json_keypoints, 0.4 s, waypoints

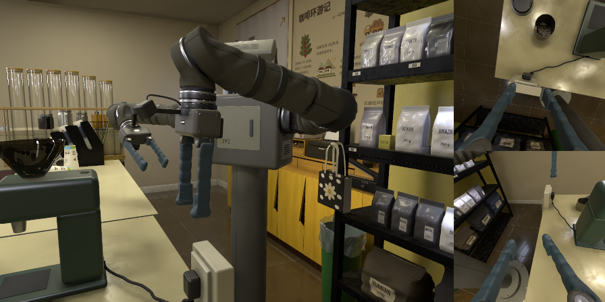R 388 -151 225, 21 80 -57, 97 -26 0, 60. L 667 206 228, 6 -3 -100, -54 -84 -1, 62. Camera 1077 511 386, -86 -49 -13, -50 87 0
{"right": {"points": [362.5, -246.9, 293.4, 349.6, -141.0, 225.4, 426.5, -161.6, 225.3]}, "left": {"points": [659.9, 210.0, 347.9, 645.6, 171.5, 228.0, 689.3, 240.5, 228.4]}}

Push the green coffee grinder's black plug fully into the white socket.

{"done": true}
